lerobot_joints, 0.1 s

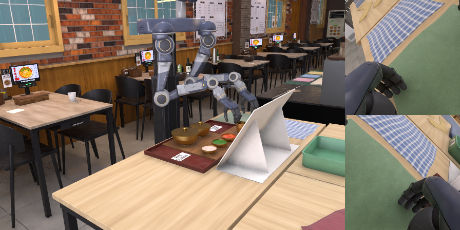R joints -45 -1 5 101 -21 -68 34, 398 -8 21, 2 0 -100, 99 15 2, 45, tips 15 17 124, 21 77 125, 4 76 125, -12 78 122, -28 79 109. L joints 38 -17 -28 112 6 -61 -23, 397 188 21, 2 0 -100, -99 13 -2, 44, tips 15 -17 124, 21 -77 125, 4 -77 125, -12 -78 122, -28 -80 110. Torso joints 634. Base. Camera 1225 -1452 547, -64 72 -28, 75 66 -4
{"right_j1.pos": -45.2, "right_j2.pos": -1.4, "right_j3.pos": 5.0, "right_j4.pos": 101.3, "right_j5.pos": -20.6, "right_j6.pos": -67.7, "right_j7.pos": 34.1, "right_grip.pos": 47, "right_thumb_x.pos": 14.8, "right_thumb_y.pos": 16.8, "right_thumb_z.pos": 124.4, "right_index_x.pos": 20.9, "right_index_y.pos": 76.9, "right_index_z.pos": 125.3, "right_middle_x.pos": 4.2, "right_middle_y.pos": 76.5, "right_middle_z.pos": 125.1, "right_ring_x.pos": -12.5, "right_ring_y.pos": 77.8, "right_ring_z.pos": 121.9, "right_little_x.pos": -27.8, "right_little_y.pos": 79.3, "right_little_z.pos": 109.3, "left_j1.pos": 38.5, "left_j2.pos": -17.0, "left_j3.pos": -28.2, "left_j4.pos": 111.6, "left_j5.pos": 6.1, "left_j6.pos": -60.5, "left_j7.pos": -22.9, "left_grip.pos": 46, "left_thumb_x.pos": 15.2, "left_thumb_y.pos": -17.4, "left_thumb_z.pos": 124.1, "left_index_x.pos": 21.0, "left_index_y.pos": -76.6, "left_index_z.pos": 125.2, "left_middle_x.pos": 4.1, "left_middle_y.pos": -76.9, "left_middle_z.pos": 124.9, "left_ring_x.pos": -12.4, "left_ring_y.pos": -77.6, "left_ring_z.pos": 121.7, "left_little_x.pos": -27.5, "left_little_y.pos": -79.9, "left_little_z.pos": 109.5, "t1.pos": 634.4, "forward.pos": 0.0, "left.pos": 0.0, "turn_left.pos": 0.0}

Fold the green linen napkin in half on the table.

{"right_j1.pos": -45.1, "right_j2.pos": -1.3, "right_j3.pos": 5.0, "right_j4.pos": 100.8, "right_j5.pos": -20.6, "right_j6.pos": -67.3, "right_j7.pos": 34.1, "right_grip.pos": 47, "right_thumb_x.pos": 14.9, "right_thumb_y.pos": 16.1, "right_thumb_z.pos": 124.4, "right_index_x.pos": 21.7, "right_index_y.pos": 77.2, "right_index_z.pos": 125.3, "right_middle_x.pos": 4.2, "right_middle_y.pos": 76.4, "right_middle_z.pos": 125.2, "right_ring_x.pos": -12.5, "right_ring_y.pos": 78.3, "right_ring_z.pos": 121.9, "right_little_x.pos": -27.8, "right_little_y.pos": 80.1, "right_little_z.pos": 109.5, "left_j1.pos": 38.5, "left_j2.pos": -17.0, "left_j3.pos": -28.0, "left_j4.pos": 111.3, "left_j5.pos": 6.2, "left_j6.pos": -60.3, "left_j7.pos": -23.1, "left_grip.pos": 47, "left_thumb_x.pos": 15.3, "left_thumb_y.pos": -17.1, "left_thumb_z.pos": 124.1, "left_index_x.pos": 20.9, "left_index_y.pos": -76.8, "left_index_z.pos": 125.2, "left_middle_x.pos": 4.1, "left_middle_y.pos": -77.1, "left_middle_z.pos": 124.9, "left_ring_x.pos": -12.4, "left_ring_y.pos": -77.4, "left_ring_z.pos": 121.6, "left_little_x.pos": -27.5, "left_little_y.pos": -79.8, "left_little_z.pos": 109.5, "t1.pos": 634.4, "forward.pos": 0.0, "left.pos": 0.1, "turn_left.pos": 0.0}
